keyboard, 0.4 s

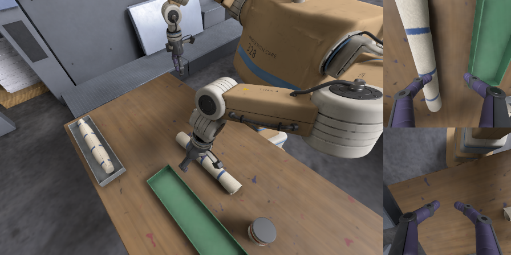R -85 454 716, 0 100 0, 39 0 -92, 28, tips 0 -23 146, 0 22 146. L -20 537 288, -17 98 8, -76 -8 -65, 63, tips 0 42 146, 0 -38 147. Base. Camera 596, -4 77 63, 100 6 0

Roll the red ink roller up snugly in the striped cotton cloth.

R> x1 L> a15 f6 s13 i1 l1 z3 index 0 -1 0
